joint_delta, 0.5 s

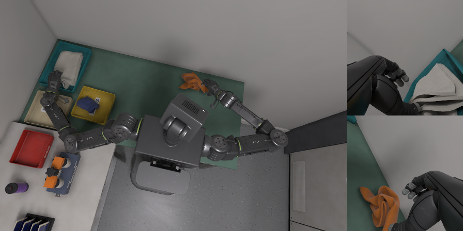R joints 71 74 -83 135 48 -34 36, 448 -147 154, 25 23 -94, 70 62 34, 54, tips 11 6 104, 18 72 105, 3 73 105, -11 73 103, -23 73 92. L joints 145 135 -127 72 -46 36 86, 330 715 75, 65 25 -72, -73 -4 -68, 40, tips 13 -13 104, 17 -66 105, 3 -66 105, -11 -66 102, -23 -68 92. Torso joints 690. Base. Camera -116 45 1213, 32 -4 -95, 21 -97 11

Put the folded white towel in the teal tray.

R500500500500499500500501t499499500i500500500m500500500r500500500l500499500 L401491562583504469572499t500500500i500500500m500500500r500500500l500500500 B500500500
